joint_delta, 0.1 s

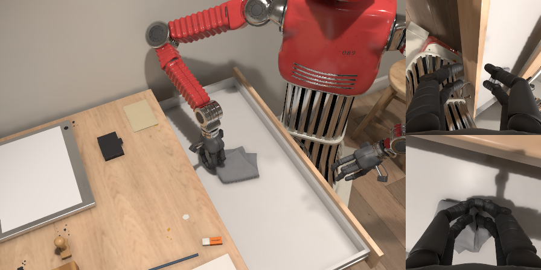R joints 45 71 -71 124 -129 64 -2, 381 -306 567, 13 9 -99, -49 -86 -14, 0, tips 18 -2 147, 18 7 148, -18 10 146, -18 -6 146. L joints 92 65 -128 138 39 -30 -138, 327 137 637, 15 -56 -81, 60 -60 53, 39, tips 19 27 146, 18 -27 146, -18 -28 146, -18 28 146. Torso joints 269. Camera 1215 30 1793, -59 -26 -76, -35 93 -4

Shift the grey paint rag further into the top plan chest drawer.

R562486500526538584543500t500528481i500458470m500461473r500538472 L498499500498499501501501m500499500r500500500 T501
